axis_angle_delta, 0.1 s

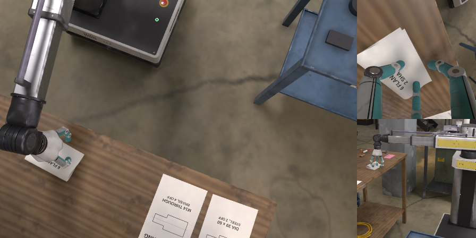R 217 -789 134, 14 -1 -99, 89 44 12, 56, tips 0 -36 147, 31 18 147, -31 18 147. Camera 559 -707 1263, -4 12 -99, 93 36 1

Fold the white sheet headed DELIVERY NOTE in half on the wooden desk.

position: 0.0 -0.1 0.0; rotation: 0.99 -0.12 -0.02 1.1; gripper: 5.6; thumb: 0.0 0.0 0.0; index: 0.0 0.0 0.0; middle: 0.0 0.0 0.0
